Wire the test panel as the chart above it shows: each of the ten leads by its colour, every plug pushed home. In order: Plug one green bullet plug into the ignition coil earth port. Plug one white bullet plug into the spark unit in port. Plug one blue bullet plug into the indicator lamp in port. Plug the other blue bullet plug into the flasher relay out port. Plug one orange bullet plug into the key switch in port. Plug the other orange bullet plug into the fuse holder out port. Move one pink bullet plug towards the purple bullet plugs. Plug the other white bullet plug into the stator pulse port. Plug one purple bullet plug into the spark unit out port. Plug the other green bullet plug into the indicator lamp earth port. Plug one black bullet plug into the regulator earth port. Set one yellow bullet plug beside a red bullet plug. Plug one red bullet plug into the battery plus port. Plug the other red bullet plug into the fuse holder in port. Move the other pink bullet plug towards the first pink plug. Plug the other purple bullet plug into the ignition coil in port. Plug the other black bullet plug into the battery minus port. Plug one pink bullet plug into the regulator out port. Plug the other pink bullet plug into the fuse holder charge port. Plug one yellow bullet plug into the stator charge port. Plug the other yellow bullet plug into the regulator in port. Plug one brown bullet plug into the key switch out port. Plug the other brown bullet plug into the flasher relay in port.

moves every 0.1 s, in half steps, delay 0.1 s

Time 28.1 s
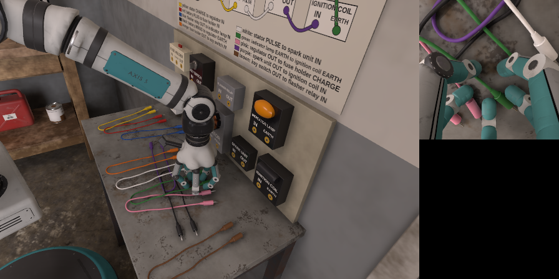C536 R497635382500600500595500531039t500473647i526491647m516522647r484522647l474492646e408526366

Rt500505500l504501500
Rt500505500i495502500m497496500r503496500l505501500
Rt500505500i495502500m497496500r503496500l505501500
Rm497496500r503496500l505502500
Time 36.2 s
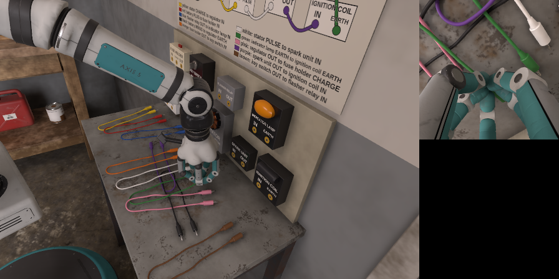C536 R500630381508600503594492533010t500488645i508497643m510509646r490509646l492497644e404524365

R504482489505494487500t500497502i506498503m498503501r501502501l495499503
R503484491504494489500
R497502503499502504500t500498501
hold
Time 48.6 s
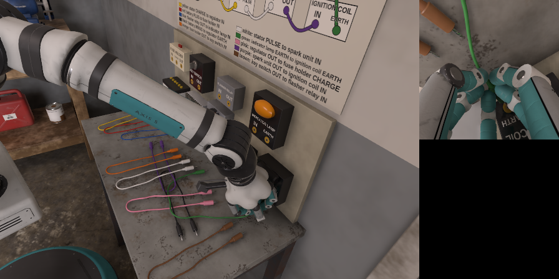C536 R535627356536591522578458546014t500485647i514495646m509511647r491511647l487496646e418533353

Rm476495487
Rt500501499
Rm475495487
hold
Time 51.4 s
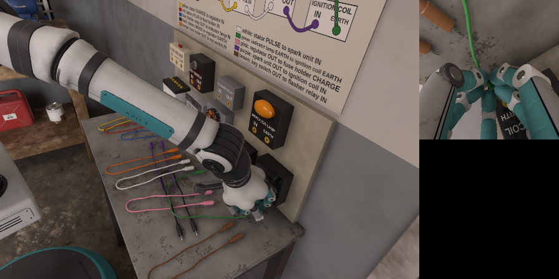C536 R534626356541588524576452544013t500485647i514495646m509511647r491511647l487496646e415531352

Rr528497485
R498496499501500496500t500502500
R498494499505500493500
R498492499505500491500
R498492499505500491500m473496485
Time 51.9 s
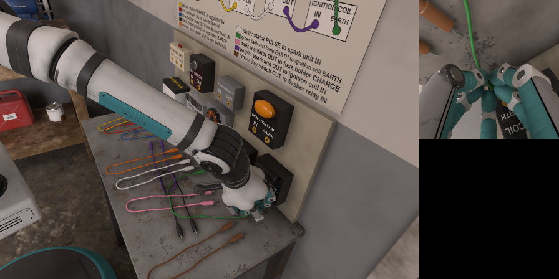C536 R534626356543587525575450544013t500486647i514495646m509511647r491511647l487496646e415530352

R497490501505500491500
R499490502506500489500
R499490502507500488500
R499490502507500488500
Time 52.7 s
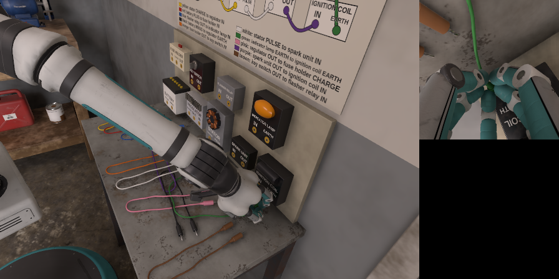C536 R534626356554578532568438539012t500486646i514495646m509510646r491511646l486496646e412528350

Rt500500501r528498486
hold
hold
hold
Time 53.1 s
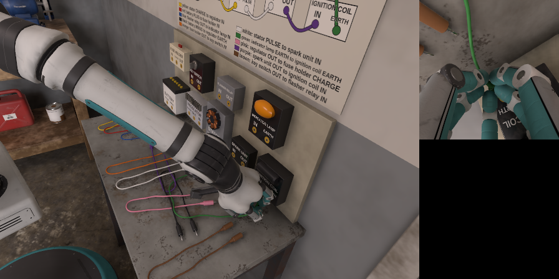C536 R534625356551581530570441541013t500486646i514495646m509511646r492513646l486496646e412529351

R494498498t500499500m472498486
R491498495r527496486
R492496497499502502500
R498498499498502506500m471498486
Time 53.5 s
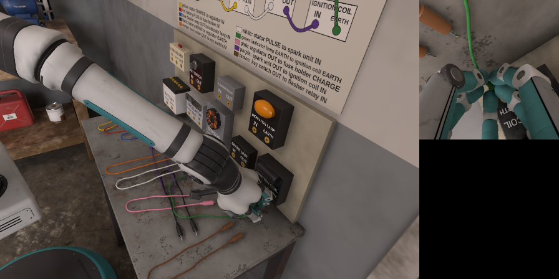C536 R533626356551581530570441541014t500486646i514495646m509511646r492513647l486496646e412528351

R499498502497502509500r527495486
R498498499494504511500
R498498499494506511500r526494486
R498498499494506511500
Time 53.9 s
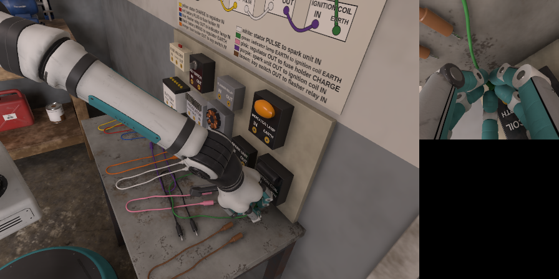C536 R533626356546585526574447541014t500485646i514495646m509512647r492514647l486496646e413529352

R497498501494504511500
R500498500495504509500
R498498499495504507500m471497485r526493485
hold
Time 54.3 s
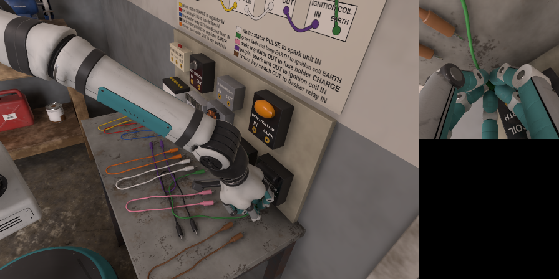C536 R533626356541589521579454540014t500485646i514495646m509512647r492513647l486496646e415530353

R496498501499500502500
Rr526492485
R498498499
hold
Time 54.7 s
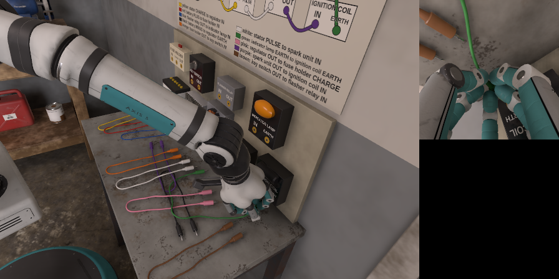C536 R533626356539590520581456540014t500485646i514495646m509512647r492513647l486496646e415530353

Rr525491485
hold
hold
hold
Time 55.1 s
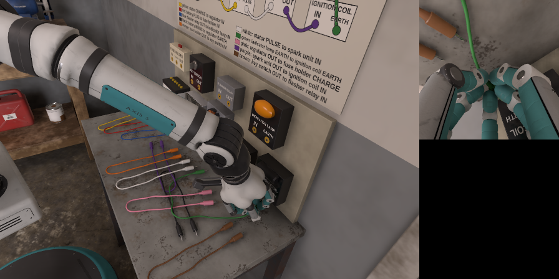C536 R533626355539590520581456540014t500485646i514495646m509512647r492513647l486496646e415530353

R499496502r525490485
R501496503
R501496503m471496485
hold
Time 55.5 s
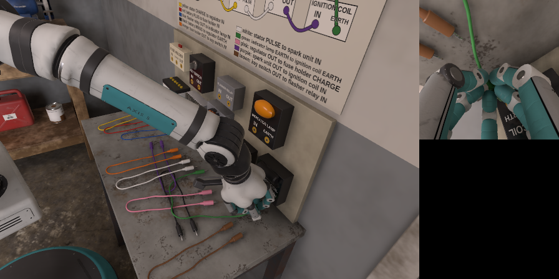C536 R533626356539590520581456540014t500485646i514495646m508512647r491512647l486496646e415531353

R499496502m472496485
hold
R500496500
R500498500m499494497r500507503
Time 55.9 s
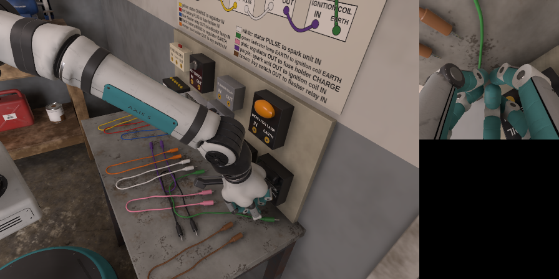C536 R534626356539590520581456540013t500485646i515494647m491519643r508500635l486496647e416531353

R499498502m515494505r483512513
R499498502m518495506r480513514
R499498502m513494503
R499498502m505496500r491508506
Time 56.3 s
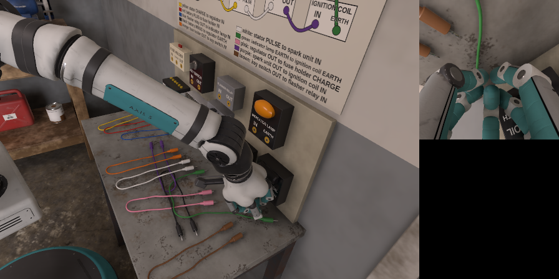C536 R534626356539590520581456540009t500485646i515495647m503517647r498505642l486496647e416531353

Rm502497499
R500498500m502497499
hold
hold
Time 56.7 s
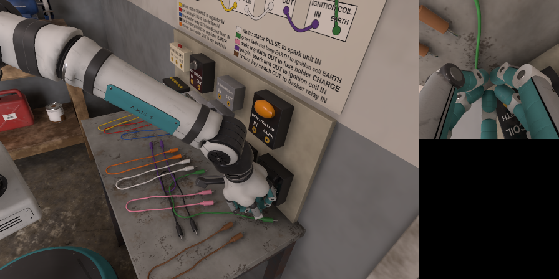C536 R535626357539590520581456540013t500485647i514495647m508513646r492511646l486496647e416531353

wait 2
R499496502
hold
R500496500
R500494500
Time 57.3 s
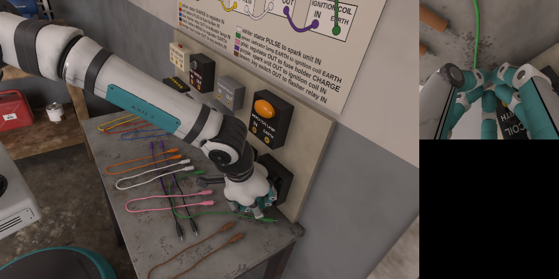C536 R535626357539590520581456540013t500485647i514495647m508512646r492511646l486496647e416531353

hold
R499494502501500498500
R500494500501500496500
R500494500501500496500
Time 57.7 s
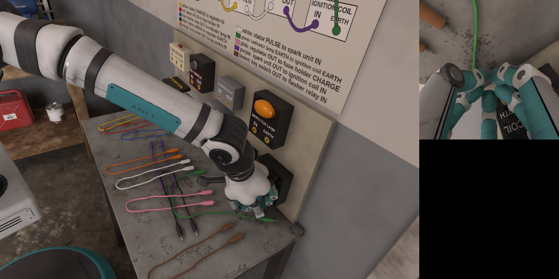C536 R535625357540590520580456540013t500485647i514495647m508512646r492511646l486496647e416531353

R498494499501500496500
R497494501501500496500
R499494502503500497500
R500496500503500497500
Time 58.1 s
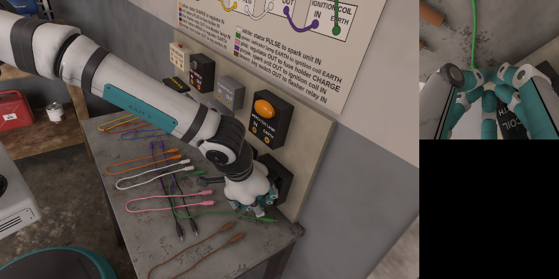C536 R536625357542588521579453539013t500485647i514495647m508512646r492511646l486496647e415531353

R500496500m500500501
hold
R499496502
hold
Rm500501500
Rm500502500
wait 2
R491494495t500497500i503499500m502506501r498503501l497499500
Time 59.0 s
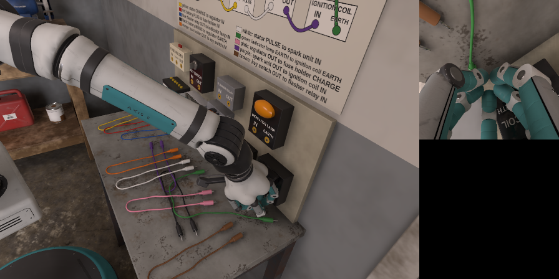C536 R536624358543588522579452539012t500485647i514495647m508510646r492511646l486496647e415530353

R481492489t500493500i506498500m505510501r496506501l494498500
R470486483497500501500t500490500i509497500m507511500r494508500l491497500
R463480480497498501500t500490500i510497500m507508500r493509500l489496500
R461474484497494503500l492497500
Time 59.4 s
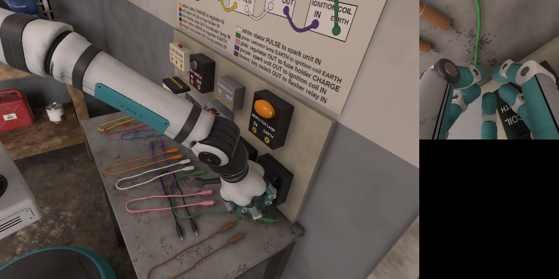C536 R533623355543588522579452539026t500479646i519493646m512518647r488516647l481494646e412528353

R462474488496494505500r497504500
R463474491497494508500
R467474492498494506500
R473482492497496503500
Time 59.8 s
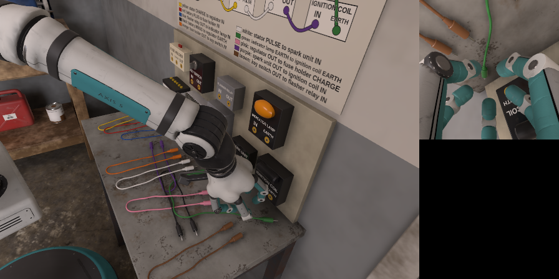C536 R525618353539590521578456543040t500472646i526491646m517523647r484522646l474491646e406525352

R481490495497496503500
R492494497499498502500
R498496499
hold
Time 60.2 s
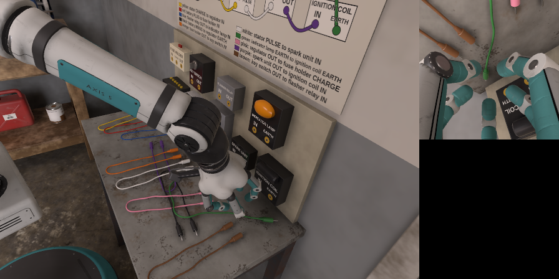C536 R521615352537591521578458546040t500472646i526491646m517523647r483523646l473491646e403523352

hold
Rt500503500i500500501r500500501l500500501
R498498499t500513500i500502504m499498503r501500504l500502504
Rt500533496i498504506m498498507r503499506l502505506
Rt500544487i503503508m498498507r501503508l497505508
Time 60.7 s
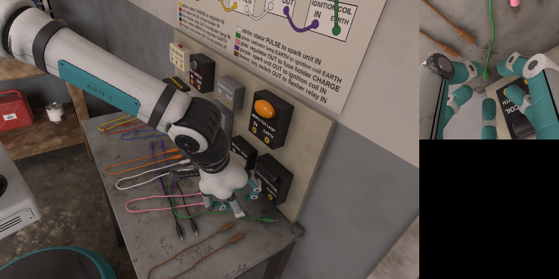C536 R521615352537591521578458546038t500477647i527491648m517523648r483523648l473492648e403523352

Rt500536485i497504504r504498504l502506504
Rt500519489m498498502
Rt500507495l504502500
Rt500505496i499501500r501499500
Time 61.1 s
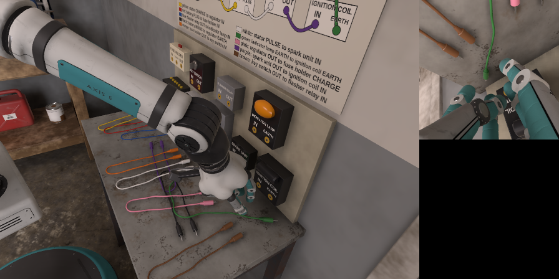C536 R521615351537591521578458546034t500521634i527496655m516522655r486523655l472498655e403523352

hold
hold
hold
hold
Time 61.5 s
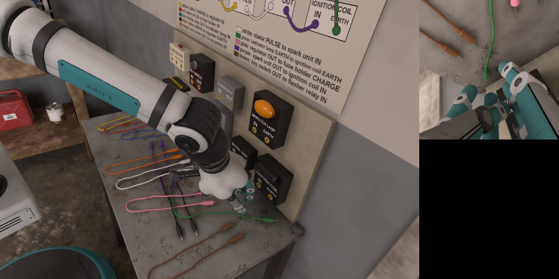C536 R521615352537591521578458546036t500526630i526496655m515521656r487522655l474498655e403523352

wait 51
Rt500495505i503499501m502503501r498502501l497499501
Rt500470519i518493502m511516501r488515502l482492501
Rt500439526i539484499m522530499r476531500l466485500
Rt500413517i548480494m532543492r470538495l451478492
Rt500416500i543483490m527536491r473534491l458482491
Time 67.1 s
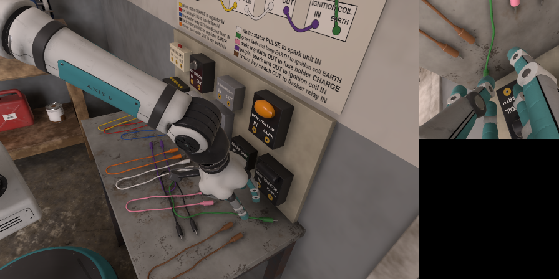C536 R521615352537591521578458546060t500484653i550486657m527538658r471542657l455489658e403523352

Rt500441490r481524490
Rt500476492i513495494m511514492l483493492
Rt500488494
hold
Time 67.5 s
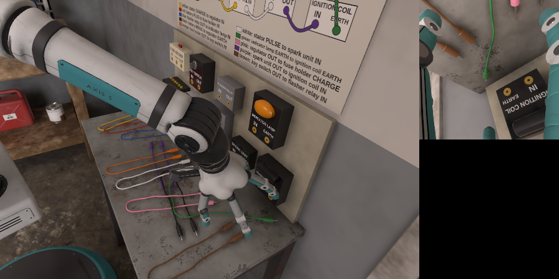C536 R521615351537591521578458546157t500414649i584473648m550569649r449571647l418474649e403523352

Rt500497499r499500500
Rt500510500i497501500m498498499r502497500l503501499
R497500501500502500500t500515500i494502500m496495500r504494500l506502500
R497502501499502502500i491503500m494493500r506492500l509503500
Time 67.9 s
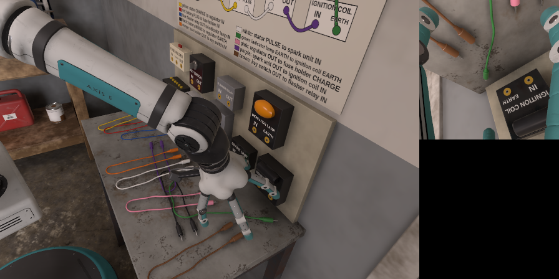C536 R521615352537591521578458546156t500416647i583473647m551570647r449570647l417473647e403523352

R497504501499504502500t500507500i490503500m494492500r506492500l509503500
R499506502499504502500t500505500i490503500m494492500r506492500l510503500
R499504504499504502500t500504500i490503500m494491500r506491500l510503500
R499504504499504502500t500504500i490503500m494491500r507491500l510503500
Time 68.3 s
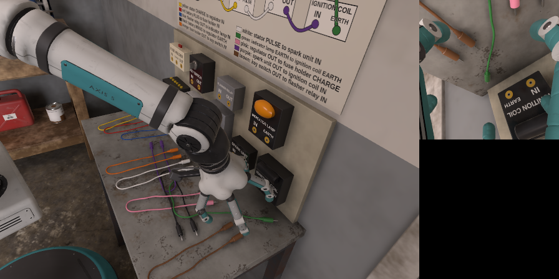C536 R521617352536591520580459544132t500427647i571477647m544560647r456560647l429477647e404523353

R499504502499504502500t500505500i490503500m494491500r507491500l510503500
R499504502499504502500t500506500i490503500m494492500r507491500l510503500
R497502501497504501500t500507500i490503500m494491500r507491500l510504500
R497504501497504503500t500507500i489503500m493491500r507491500l510504500
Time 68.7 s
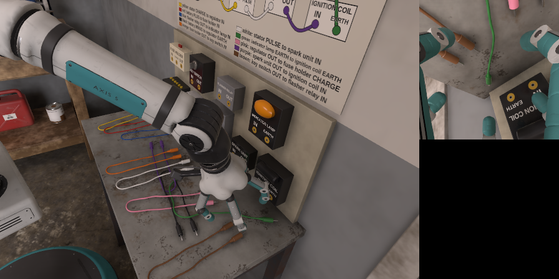C536 R521618352535592518582461542110t500434647i559481647m536550647r465549647l441481647e404524353

R499504504499504504500t500508500i489504500m493491500r507491500l510504500
R499504502499504502500t500508500i489504500m493491500r507491500l511503500
R497504501499504502500t500508500i489504500m493491500r507490500l511503500
R497504501499504502500t500509500i489504500m493491500r507490500l511504500
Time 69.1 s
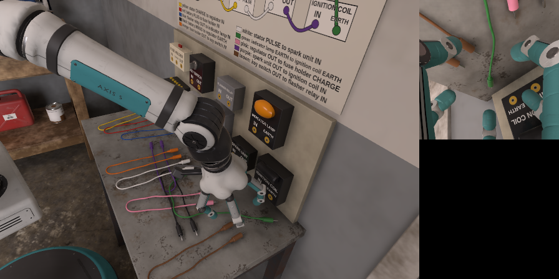C536 R521619353533593516584463539085t500444647i546485647m528539647r473538647l454485647e405524354

R497504501499504502500t500510500i489504500m493490500r507490500l511504500
R499504502499504502500t500511500i489503500m493490500r507491500l511504500
R499504502499504502500t500511499i489503499m493490499r507491499l512504499
Rt500511499i489503499m493491499r507490499l512504499
